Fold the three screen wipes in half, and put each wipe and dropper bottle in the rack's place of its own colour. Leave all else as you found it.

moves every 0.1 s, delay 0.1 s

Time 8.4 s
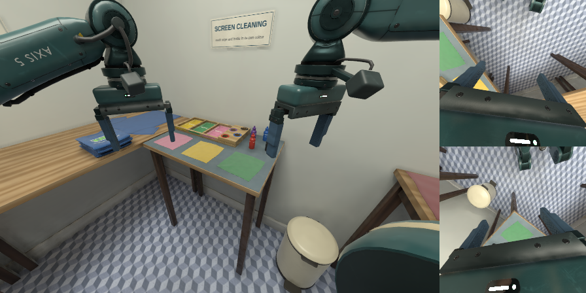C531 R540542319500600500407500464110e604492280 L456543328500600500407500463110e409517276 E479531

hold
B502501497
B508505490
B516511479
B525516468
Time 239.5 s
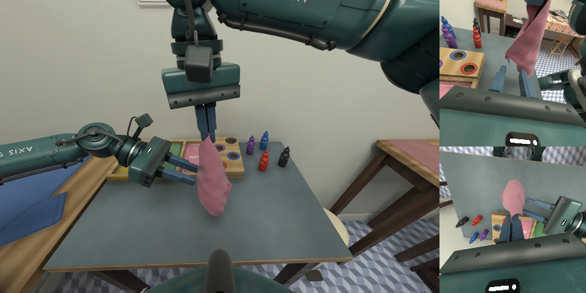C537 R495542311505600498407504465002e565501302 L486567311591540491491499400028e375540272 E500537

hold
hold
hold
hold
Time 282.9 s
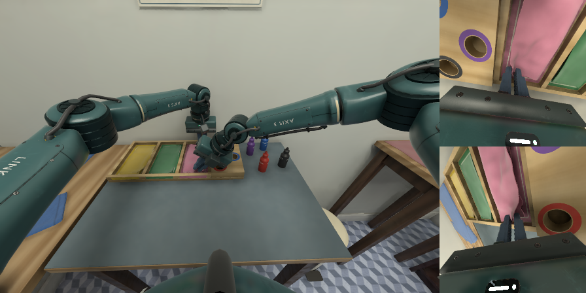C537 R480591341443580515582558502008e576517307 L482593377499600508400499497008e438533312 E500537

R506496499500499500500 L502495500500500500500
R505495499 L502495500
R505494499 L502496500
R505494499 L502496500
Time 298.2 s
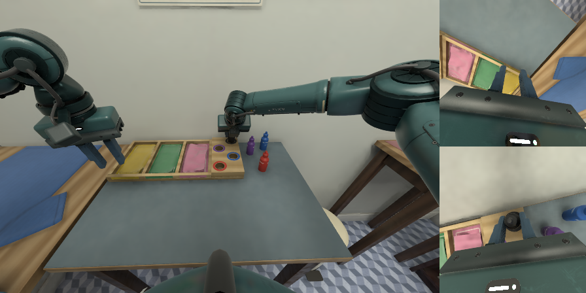C537 R512584382500582557600499501029e571518308 L436560315500600510405503469029e376520268 E500537

R499505501
R500505500
R500505499
hold
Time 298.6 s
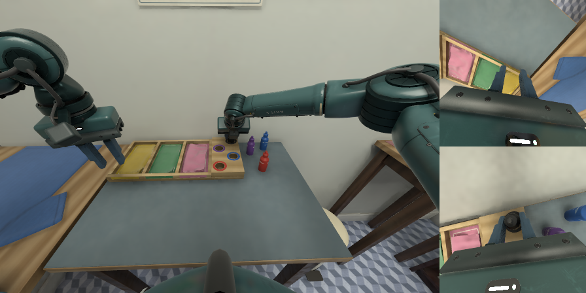C537 R512586382500582557600499501029e571519309 L436560315500600510405503469029e376520268 E500537

R500502500
R500500500
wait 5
R500500500500500500515
hold
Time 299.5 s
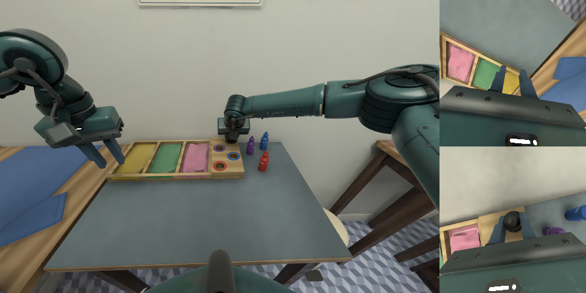C537 R512586382500582557600499501029e571519309 L436560315500600510405503469029e376520268 E500537

hold
hold
R500498500
R500496499
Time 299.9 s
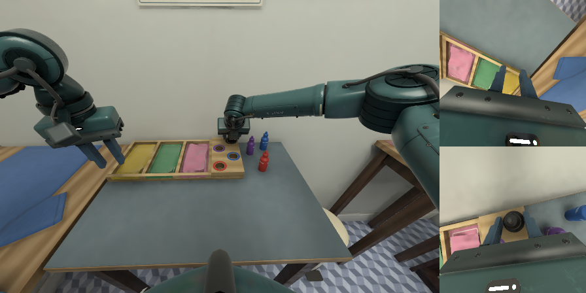C537 R512586382500582557600499501044e571519309 L436560315500600510405503469029e376520268 E500537

R500492498500500501500
R500488497
R500484495
R499483494499500500500
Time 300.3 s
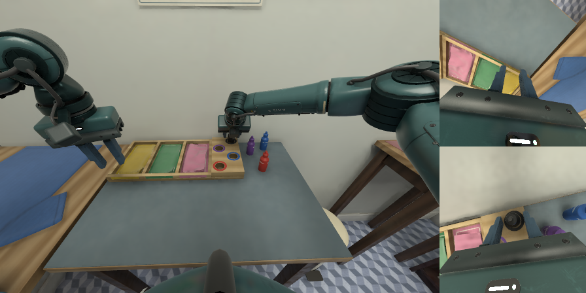C537 R512583381499582557600500501044e572518308 L436560315500600510405503469029e376520268 E500537

R501482492
R503481491498500500500
R506481490497500500500
R508484490496500500500
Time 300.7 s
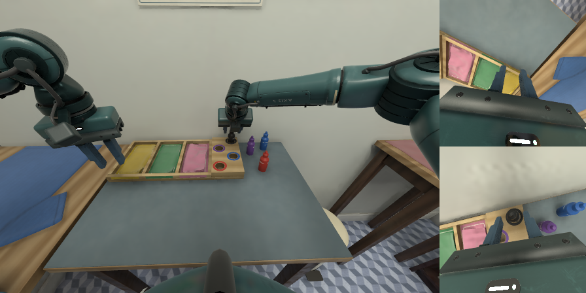C537 R512575378499583556600500501044e574514306 L436560315500600510405503469029e376520268 E500537

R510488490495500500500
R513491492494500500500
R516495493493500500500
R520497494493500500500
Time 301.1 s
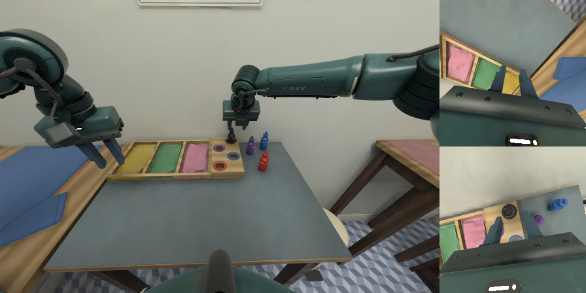C537 R517570374499587550600500501044e578511304 L436560315500600510405503469029e376520268 E500537

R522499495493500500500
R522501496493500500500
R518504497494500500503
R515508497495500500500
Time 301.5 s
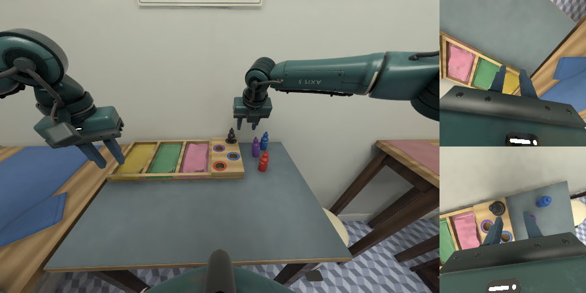C537 R524569372499591542600500501044e584512302 L436560315500600510405503469029e376520268 E500537

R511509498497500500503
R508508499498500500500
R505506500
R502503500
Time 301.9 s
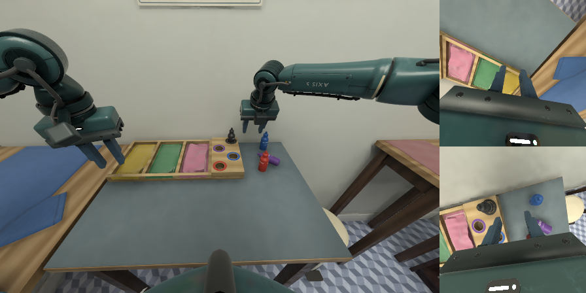C537 R530572371499593536600501501048e588514302 L436560315500600510405503469029e376520268 E500537

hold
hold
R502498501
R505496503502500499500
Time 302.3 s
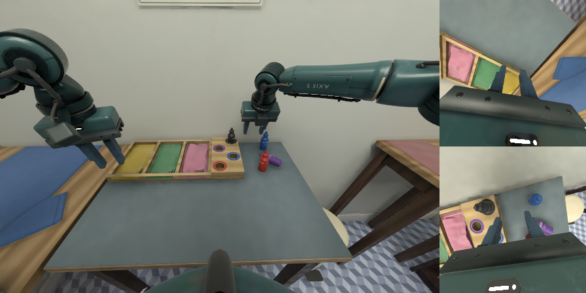C537 R531573371499593536600501501048e588514302 L436560315500600510405503469029e376520268 E500537

R509495505504501499500
R512496506505501499500
R515497507505500500500e509497494
R516498508505500500500
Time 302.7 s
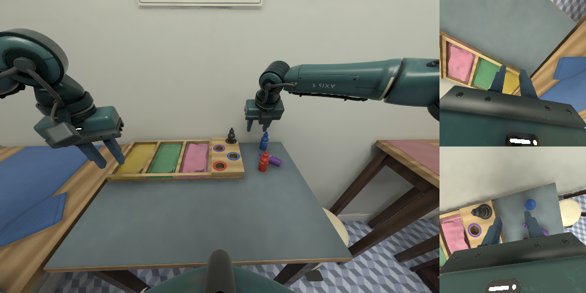C537 R535571373500591541600499500048e590513300 L436560315500600510405503469029e376520268 E500537

R517500509506500500500
R518503510506500500500
R517507509506500500500
R515510507505500500500
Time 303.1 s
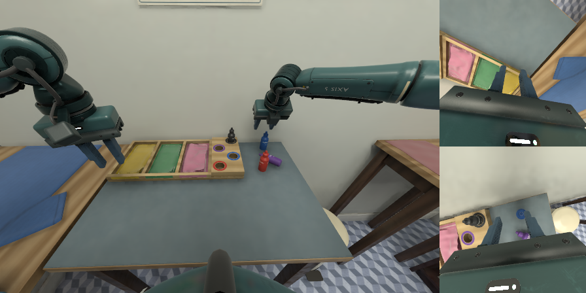C537 R543571377500587549600500501048e595513298 L436560315500600510405503469029e376520268 E500537

R510512506503500500500
R505513504502500500503
R501517502
R500519501501500500496
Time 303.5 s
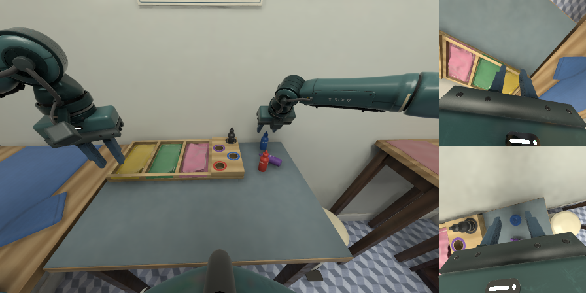C537 R546577379500585553600500500051e598516297 L436560315500600510405503469029e376520268 E500537

R501520501
R501519500500500500497
R501517500
R500514499
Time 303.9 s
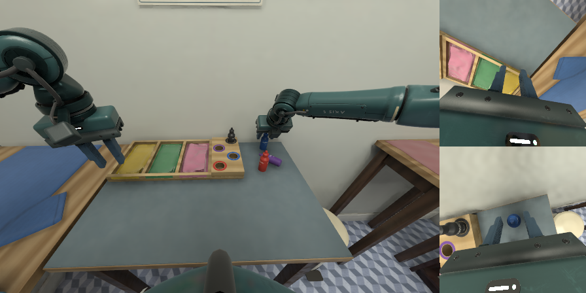C537 R546584379500585553600500501045e598520298 L436560315500600510405503469029e376520268 E500537

R500510500
R500507500
R500504500
hold
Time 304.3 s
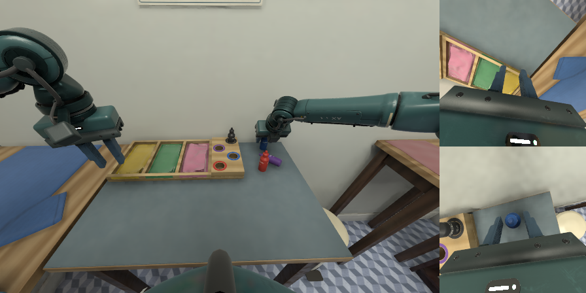C537 R546589379500585553600500501045e598522299 L436560315500600510405503469029e376520268 E500537

hold
R500500500500500500496
hold
R500500500500500500496
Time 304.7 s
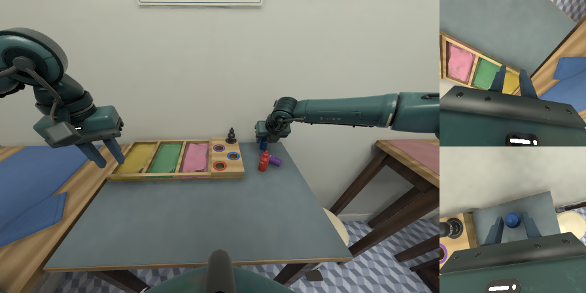C537 R546589379500585553600500501041e598522299 L436560315500600510405503469029e376520268 E500537

hold
R500500500500500500496
hold
R500500500500500500496
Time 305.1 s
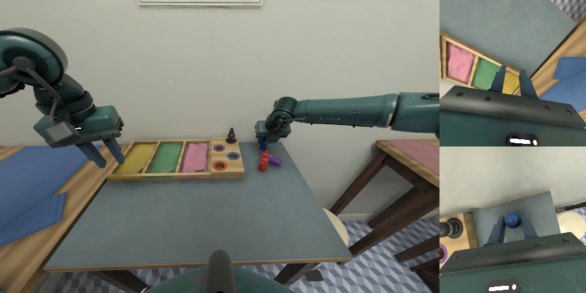C537 R546589379500585553600500501033e598522299 L436560315500600510405503469029e376520268 E500537

hold
R500500500500500500496
hold
R500500500500500500496
hold
R500500500500500500505
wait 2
R500496500
R500492500e499493499
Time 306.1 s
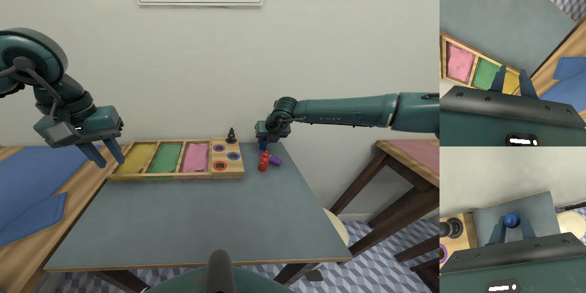C537 R546589379500585553600500501029e598522299 L436560315500600510405503469029e376520268 E500537

R499487499
R497484499
R495481497
R492480495
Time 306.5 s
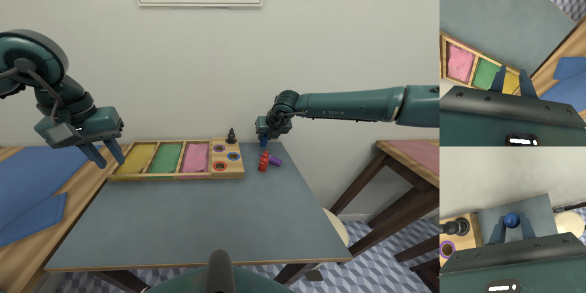C537 R546584379500585553600500501029e598520298 L436560315500600510405503469029e376520268 E500537

R487481492
R482484490
R481489489
R481492488
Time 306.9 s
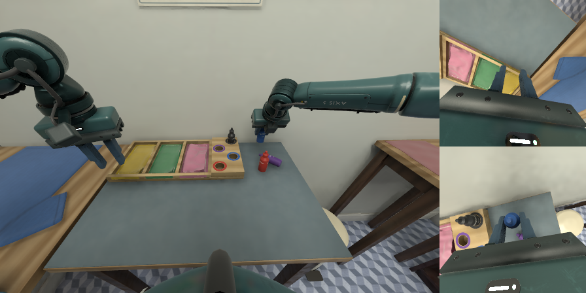C537 R541577376500585553600500501029e596516298 L436560315500600510405503469029e376520268 E500537

R481494487500499500500
R480494487
R479495487
R479497487e488491503
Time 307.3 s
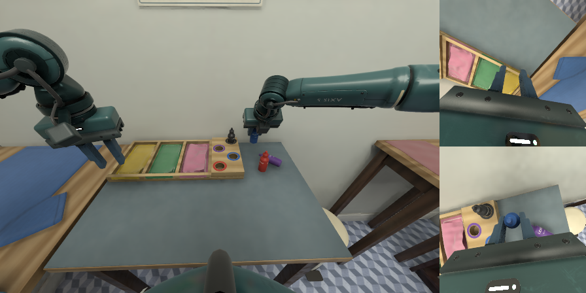C537 R533574370500585553600499501029e593513299 L436560315500600510405503469029e376520268 E500537

R479499487
R479500486
R479501485
R478501485
